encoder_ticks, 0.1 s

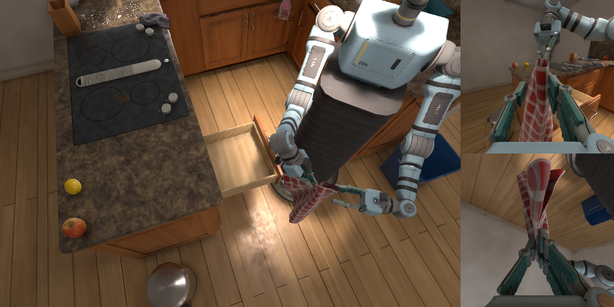R joints 51 -3 64 39 -107 -71, 519 -42 1103, 2 63 -78, -100 3 0, 3. L joints 33 10 47 99 -83 81, 507 69 1078, 24 -97 0, -97 -24 0, 39. Torso joints 503. Camera 923 -159 1970, -39 -20 -90, -45 89 0
2628,2009,2773,2488,833,1235,3,2428,2159,2580,3178,1104,2965,39,503

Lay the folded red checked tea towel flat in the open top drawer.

2628,2009,2774,2488,832,1236,0,2423,2179,2583,3194,1091,2965,39,503
